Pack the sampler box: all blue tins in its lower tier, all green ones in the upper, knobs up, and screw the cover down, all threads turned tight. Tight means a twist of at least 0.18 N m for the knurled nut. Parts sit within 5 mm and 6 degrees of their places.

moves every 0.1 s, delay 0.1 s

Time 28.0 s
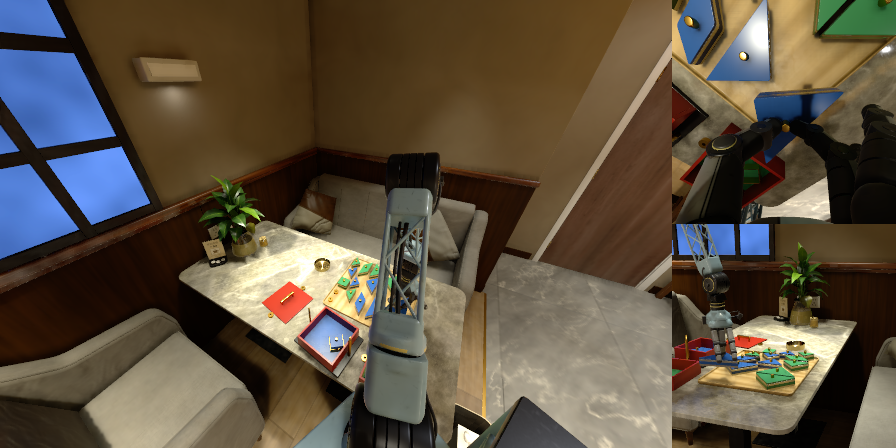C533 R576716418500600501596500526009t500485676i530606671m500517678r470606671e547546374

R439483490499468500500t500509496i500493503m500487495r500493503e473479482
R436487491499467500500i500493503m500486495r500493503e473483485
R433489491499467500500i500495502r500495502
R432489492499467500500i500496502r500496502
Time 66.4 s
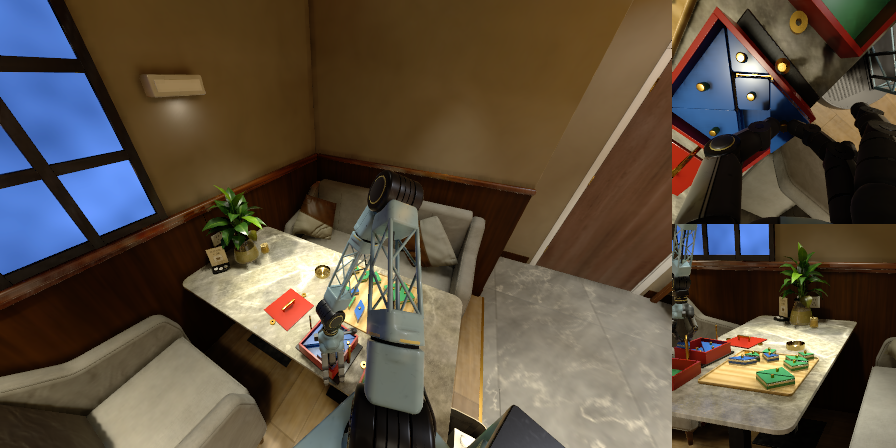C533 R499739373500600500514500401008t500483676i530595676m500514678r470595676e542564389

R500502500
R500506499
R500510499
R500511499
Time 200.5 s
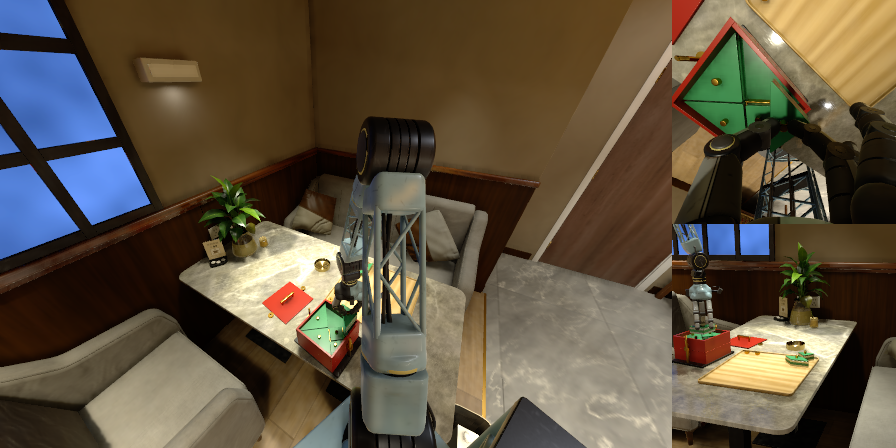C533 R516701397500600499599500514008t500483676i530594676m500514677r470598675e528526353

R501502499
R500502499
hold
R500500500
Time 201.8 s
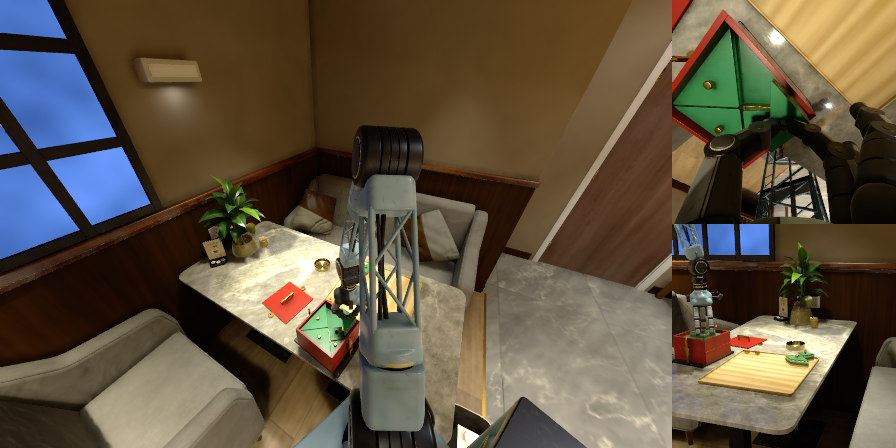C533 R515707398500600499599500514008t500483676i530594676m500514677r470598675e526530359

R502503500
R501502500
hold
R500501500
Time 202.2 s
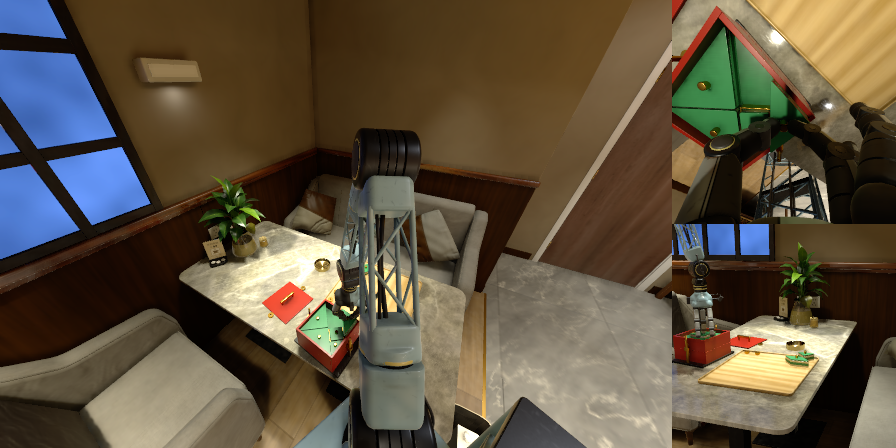C533 R516709398500600499599500514008t500483676i530594676m500514677r470598675e526531361

hold
hold
R500503500500499501500
R500508500
R501511500
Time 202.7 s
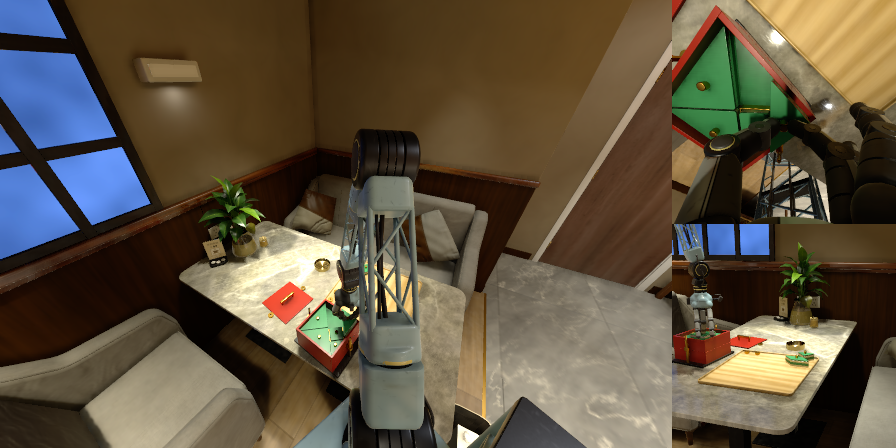C533 R516710398500600499599500514008t500483676i530594676m500514677r470598675e527531361

R500511500
R500512500501500500500
R501514500
R500513500
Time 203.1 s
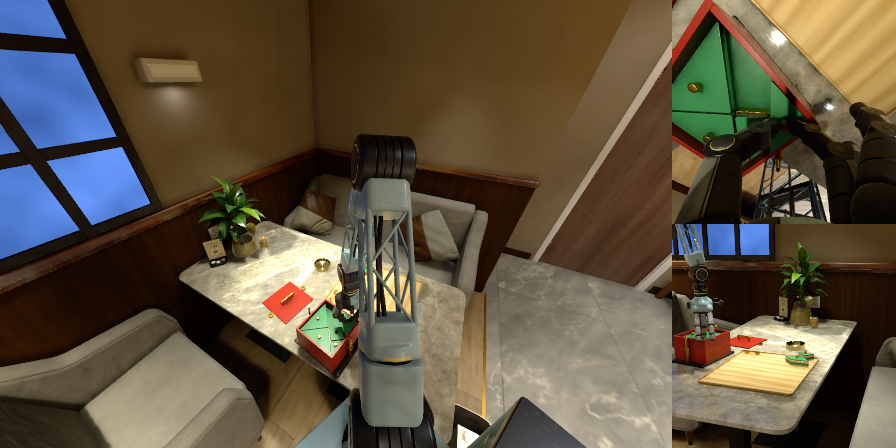C533 R516714398499600499599501515008t500483676i530594676m500514677r470598675e526535365

R500510500
R500506499
hold
R500501500
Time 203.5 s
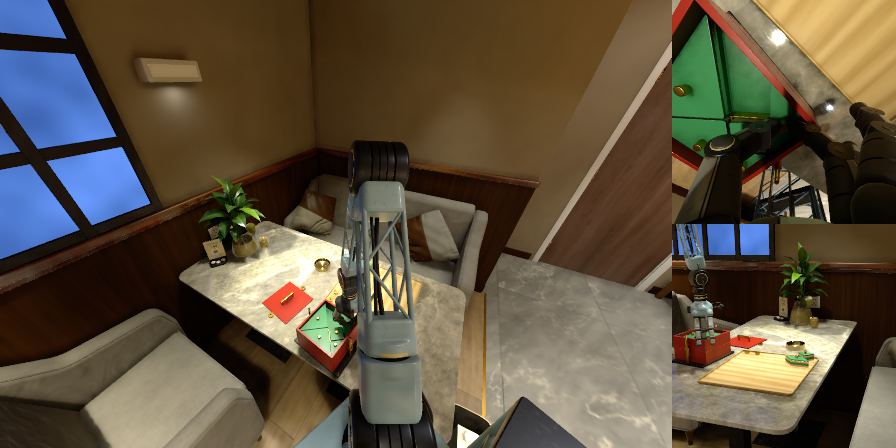C533 R516719398499600500599501515008t500483676i530594676m500514677r470598675e525538369

hold
Rt500508497r500499500
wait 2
R500500500m500486494r500498501e501501498
Re502502494
Re503504490
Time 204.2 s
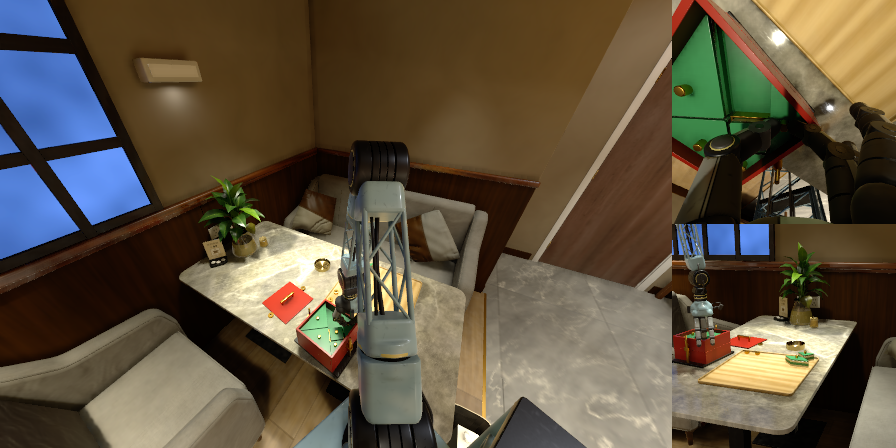C533 R516719398499600500599501515008t500483676i530594676m500514677r470597676e525538369

R500501500e502504490
Re501504493
hold
hold
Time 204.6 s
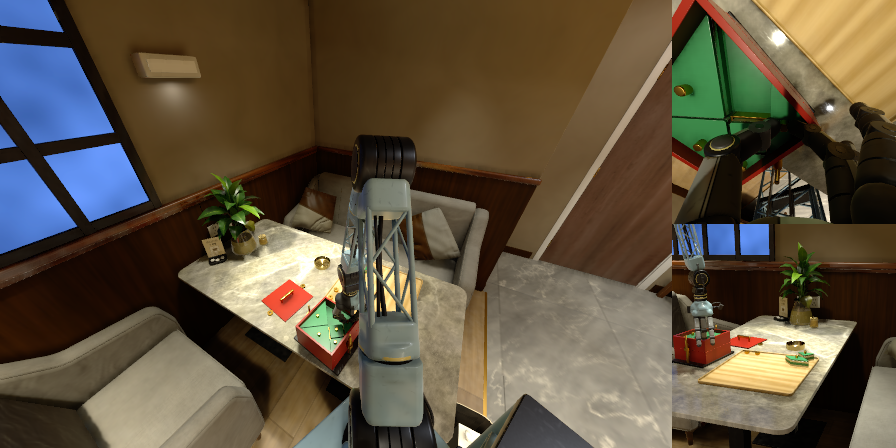C533 R516714398499600500599501515008t500483676i530594676m500514677r470595676e526534365

hold
Rt500504499m500493497
Rt500499500m500499500
Rm500501500
R501501499t500499500
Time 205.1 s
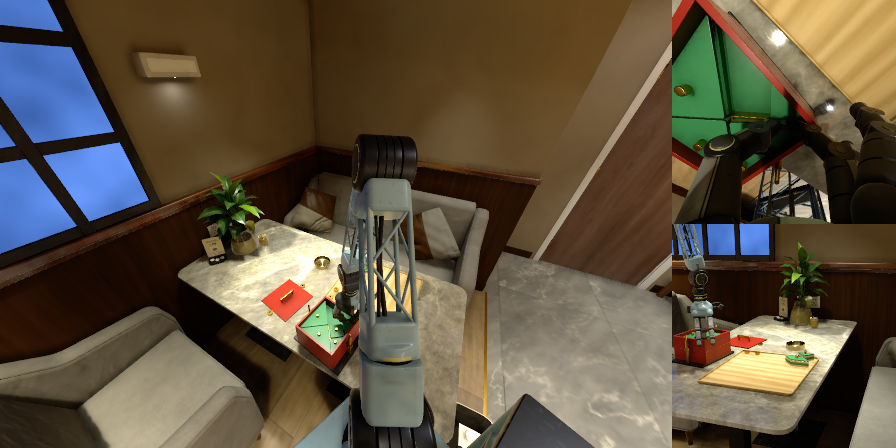C533 R516714398499600500599501515010t500482676i530594676m500515678r470595676e527534365

R500500499t500499500m500501500
Ri500502499m500502500r500502499
R500497500t500498500m500503500
R500493500t500498499m500504500
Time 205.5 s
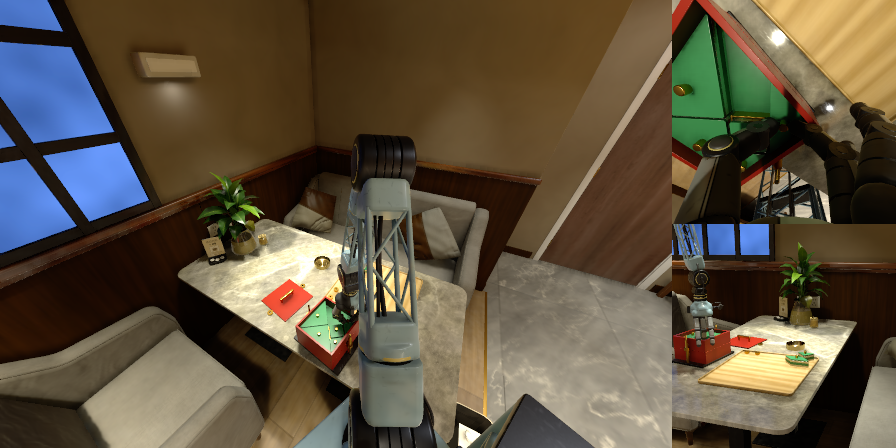C533 R516714398499600500599501515012t500481676i530595676m500516678r470595676e526534364

R500483501500499500500m500502500
R500474503500497499500t500499500i500513494m500501500r500514492
R502465514500492499500t500496500i500516491m500504500r500518489
R504464526499486500500i500520488r500518488
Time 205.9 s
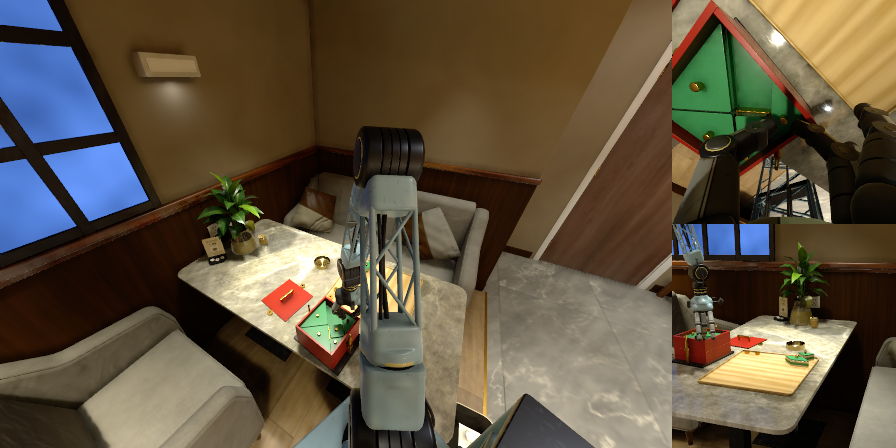C533 R516706399500600500598500518017t500479675i530603672m500519678r470603672e527530359

R508475543499477500500i500515489r500515489e530500497
R510490556499470500500i500512491r500510492
R510500564500466500500i500508494r500507495
R510503566500465501500r500504497
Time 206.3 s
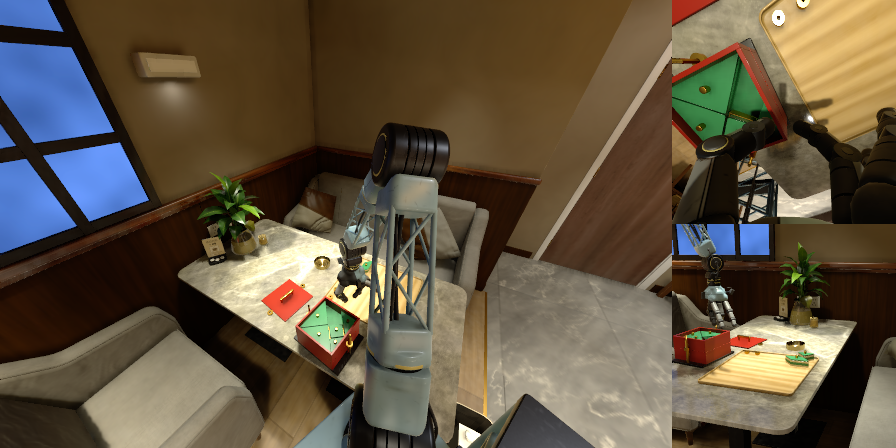C533 R519697417500600499586500551024t500475675i530621660m500523678r470621660e537529357

R510503564500464501500r500502498
R511503564500464500500r500501499
R511504564501465500500e528536529
R511505563501465500500e528539528
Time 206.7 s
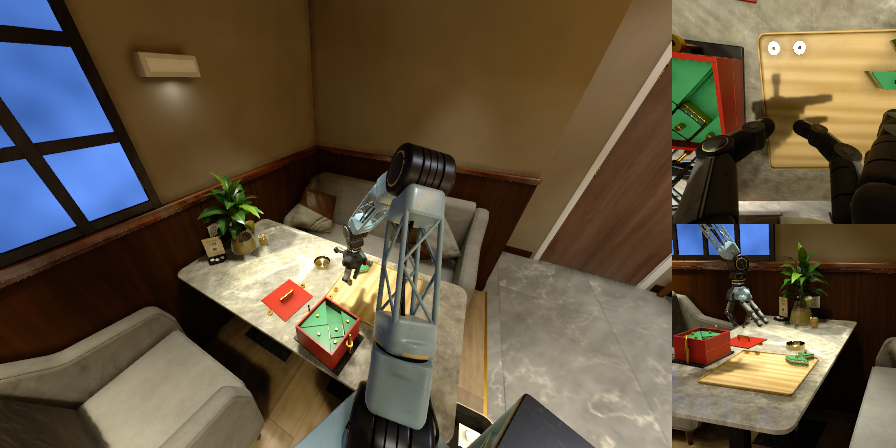C533 R523698444500600499550501587024t500475675i530624657m500523678r470624657e548542370

R512505563501465500500e525542528
R511505564501465500500
R511505565501465500500
R511507565501465501500
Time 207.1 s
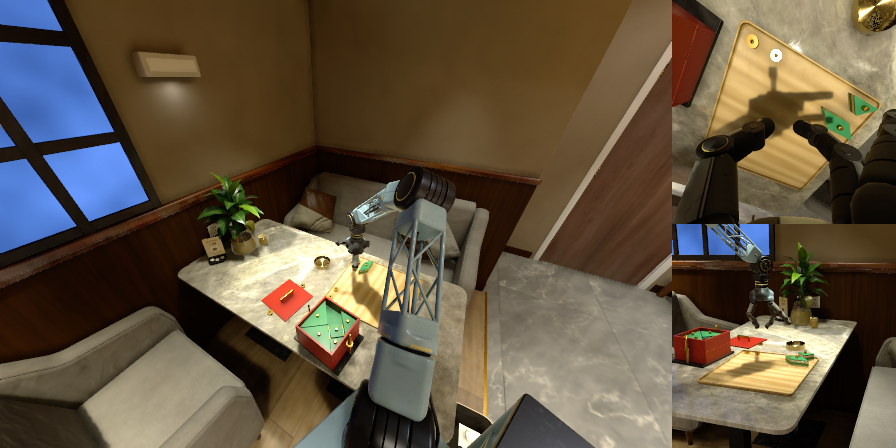C533 R527700470500600499501501600024t500475675i530624657m500523678r470625657e559559382

R510507562501467500500
R509506558502469500500
R506506553502471500500
R506507548502474500500e490550522
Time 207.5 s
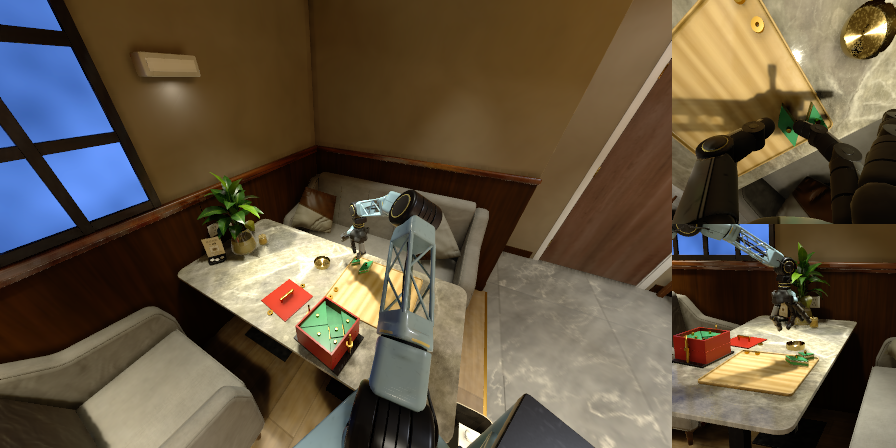C533 R531702495500600499455501589024t500475675i530624657m500523678r470625657e561581394

R506509545502476499500e485551521
R504519539501479499500
R503532533501482500500e472555517
R501538523501488500500e473547513
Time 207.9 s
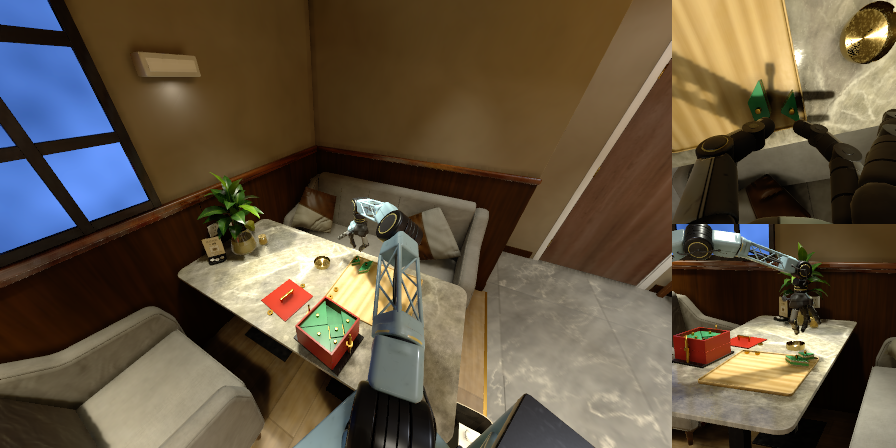C532 R534708512500600499429501570024t500475675i530624657m500523678r470625657e555604403

R500533514502494499500
R499523505502498499500
R499514502
R499506500
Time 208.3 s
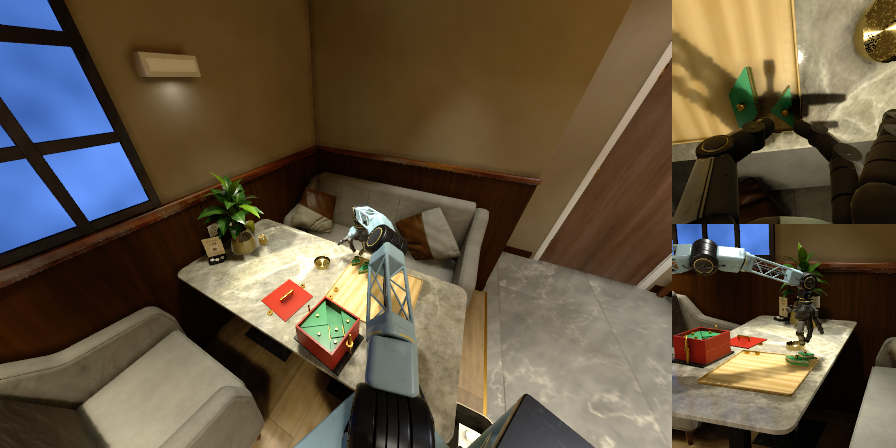C533 R534720517500600499423500564024t500475675i530624657m500523678r470625657e547620407

R498503499
hold
hold
R500501500
R499505500t500502500m500498500
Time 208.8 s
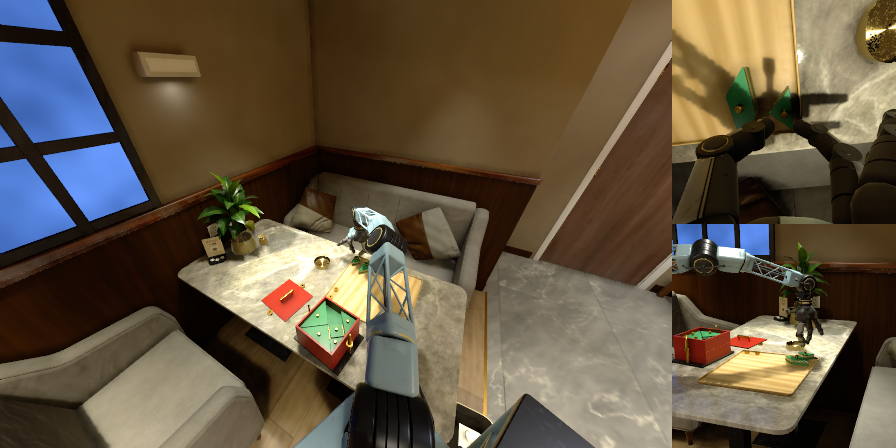C533 R534721517500600500423500564024t500475675i530624657m500523678r470625657e547620407

R498510500m500496499r500499501
R498516500500499499500t500500501m500500501r500500501
R499518500t500500501m500499500
R499516500t500504499i500499501m500495499r500498502
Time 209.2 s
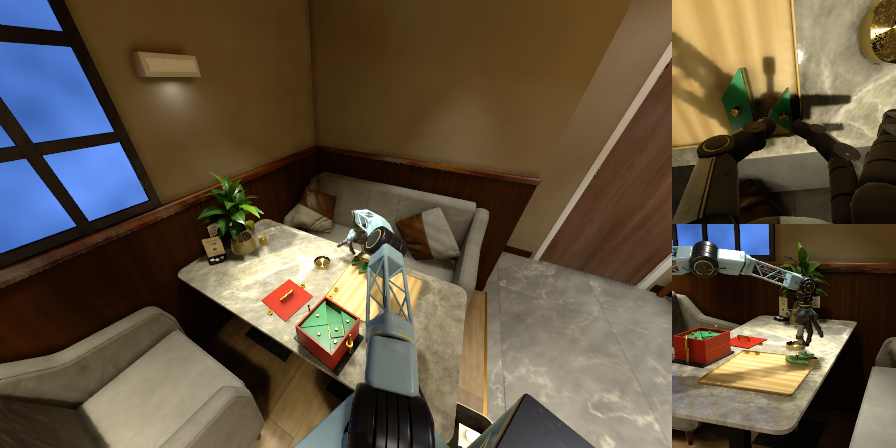C533 R534725517500600500423500563021t500477676i530624657m500520677r470625657e546623407

R499513500t500501500i500500499m500499500r500499500
R500507500t500501500r500501499
Ri500501499r500503497
Ri500503497
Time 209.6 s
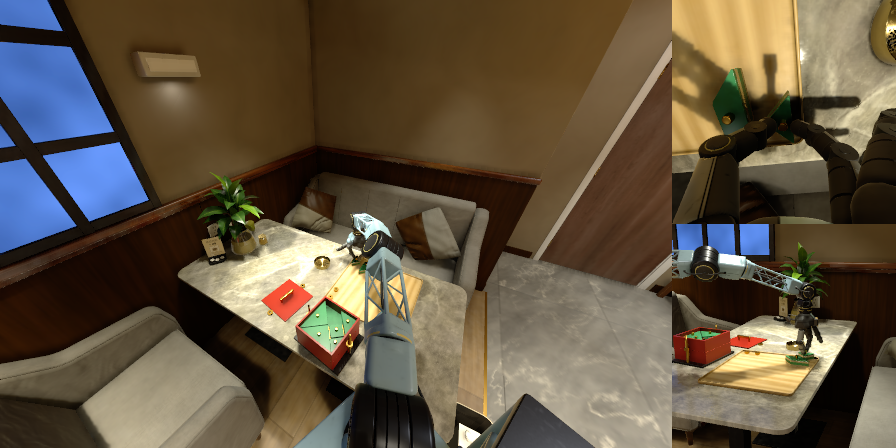C533 R533731517501600500422501563018t500478676i530622660m500519678r470621660e544627407

Ri500503497
R500500500t500502500i500503497m500499500r500503497
R499502500t500503499m500497499r500502498
R498503501t500501500m500499500
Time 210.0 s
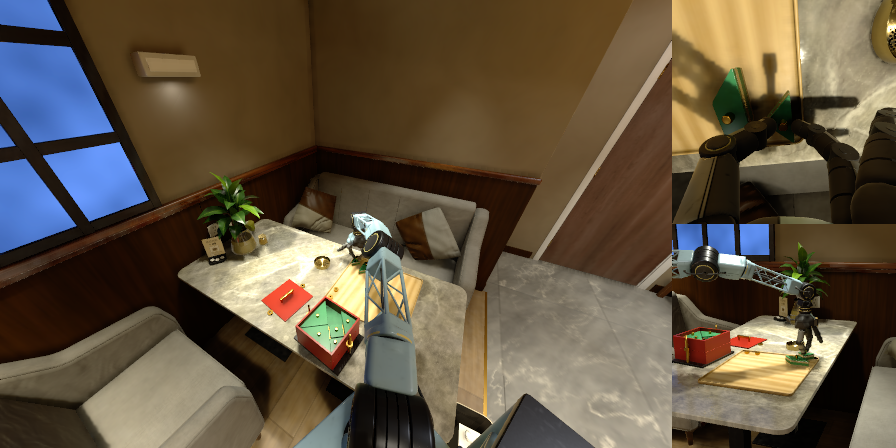C533 R533731517501600500422500563018t500478676i530620661m500520678r470622659e545627407

Rt500504500m500497500r500503497
R499502500t500501501m500497501
Rt500499500m500496500
Rm500495500
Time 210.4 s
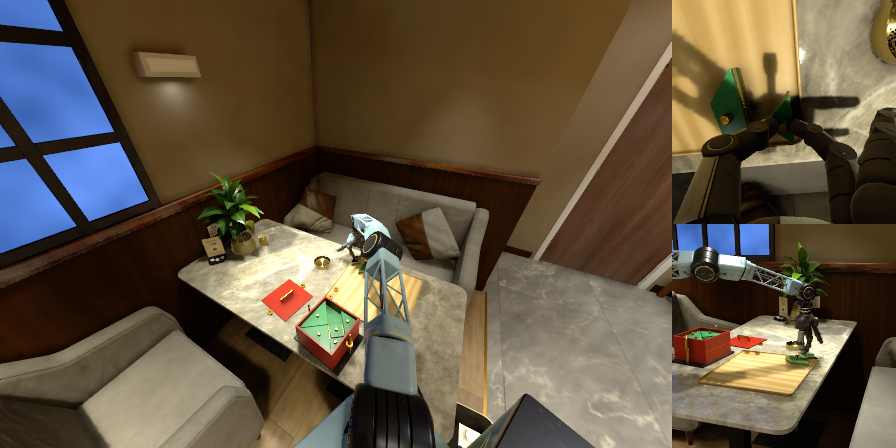C533 R533731518501600500422501563013t500481676i530620661m500516678r470621660e544628408

Rm500495500
Rt500500501m500499500
Rt500504499i500503497m500495498r500503497
Rt500508498i500499500m500491496r500499501
R500501500t500510497i500496504m500486494r500495504
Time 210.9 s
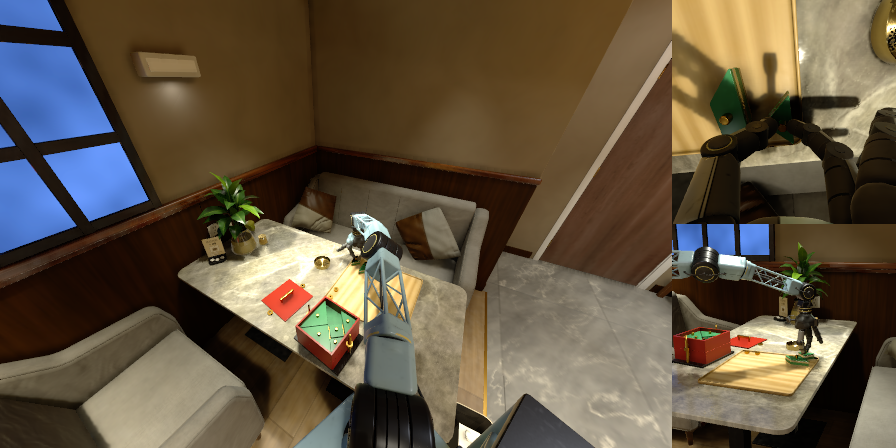C533 R533731518501600500422501563010t500480676i530620662m500513678r470620661e544628408

Rt500509497i500494505r500493506
R500500500t500509497i500495504m500486494r500492506
Ri500494504r500493505
R500499500r500495503
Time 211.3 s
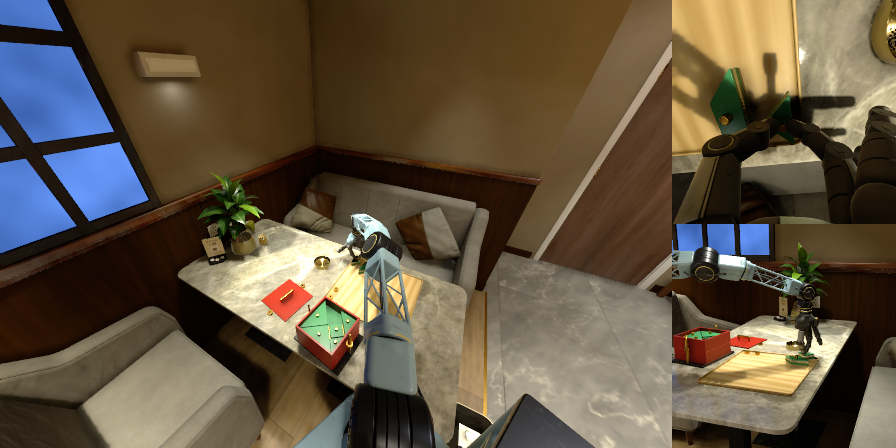C533 R533731518501600500422501563008t500482675i530613667m500513678r470612668e544628407

R500497500i500497502r500499501
R500494500
R501490500
R501481499
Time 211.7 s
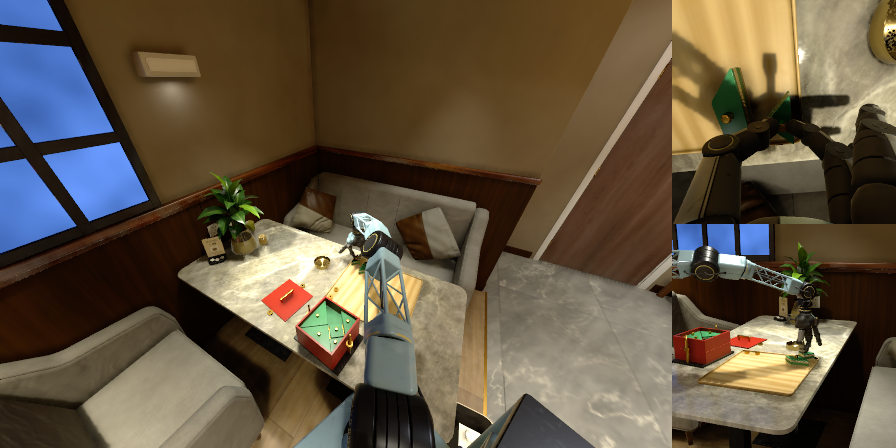C533 R533730518501600500422500563008t500482675i530605672m500513678r470606672e544627407

R501470497500502501500
R498458490500505501500e520459493
R495452482500508500500e524447489
R492458473500511500500
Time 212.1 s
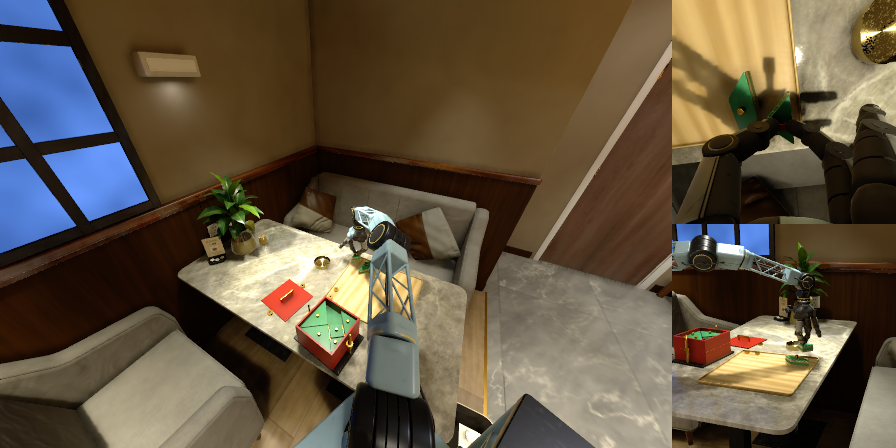C533 R533717515500600501425500567008t500482675i530605672m500513678r470607671e548616406

R489471465499514500500
R488482461499516501500
R487484456499518501500
R485484450499520501500
